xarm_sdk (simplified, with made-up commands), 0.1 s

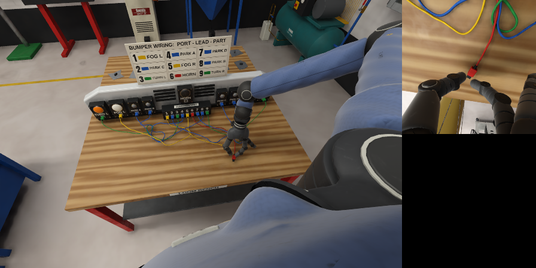R 469 -459 912, -18 17 -97, -35 -93 -10, 64, tips 0 -18 177, 15 125 157, -15 14 178. Base. Head -30 53. Camera 120 -48 1751, 52 -30 -80, -51 -86 0
arm.set_servo_cartesian([468.7, -458.8, 912.4, -174.4, 12.8, -19.2])
arm.set_gripper_position(358)
arm.move_thumb(0.0, -17.5, 176.8)
arm.move_index(15.2, 124.8, 156.9)
arm.move_middle(-15.2, 13.5, 178.0)
base.move(0.0, 0.0, 0.0)
head.move(-30.5, 52.6)

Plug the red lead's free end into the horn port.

arm.set_servo_cartesian([468.7, -458.9, 912.5, -174.4, 12.8, -19.3])
arm.set_gripper_position(416)
arm.move_thumb(0.0, -24.2, 176.7)
arm.move_index(15.2, 126.2, 155.5)
arm.move_middle(-15.2, 21.5, 178.0)
